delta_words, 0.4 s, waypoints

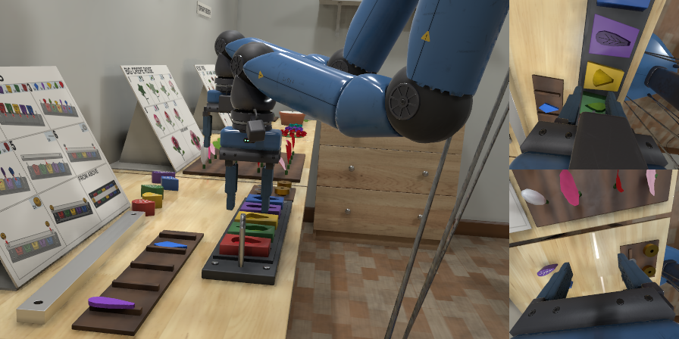R -55 196 1332, 0 100 0, 99 0 -12, 84. L 1 232 915, 0 100 0, 99 0 -12, 46. Camera 1016, 1 19 98, 100 -5 0

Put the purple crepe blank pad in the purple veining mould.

R right 0 tipaway 0 L left 59 up 2 near 88 tipaway 0 open 8
